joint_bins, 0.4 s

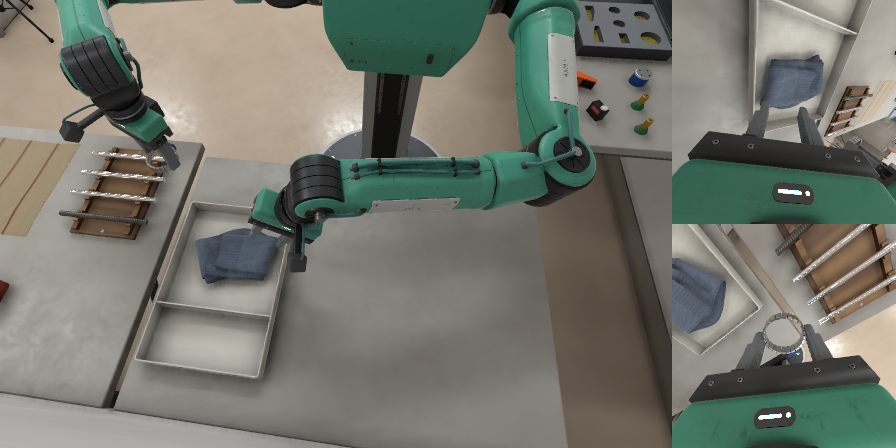R joints 94 81 -85 118 -85 98 -118, 460 -440 940, 0 0 -100, -42 -91 0, 58. L joints 80 3 -77 80 86 -71 73, 589 -199 905, 0 -50 -87, 0 -87 50, 42. Torso joints 529. Base. Camera 864 -13 1514, -46 -10 -88, -15 99 -3

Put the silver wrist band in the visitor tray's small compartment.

128 128 128 128 128 128 128 127 131 129 129 130 129 124 130 108 128 128 128 128
